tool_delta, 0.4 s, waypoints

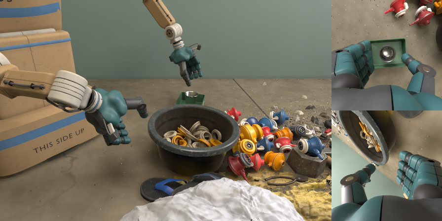R -109 390 658, 44 67 60, -78 61 -10, 67, tips 0 -48 180, 43 45 184, 14 45 184, -14 45 184, -43 45 184. L 146 434 1216, 39 91 -14, -32 0 -95, 87, tips 0 58 180, 43 -55 183, 14 -55 183, -14 -55 183, -43 -55 183. Camera 624, 1 47 88, 100 -2 0

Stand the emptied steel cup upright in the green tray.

done
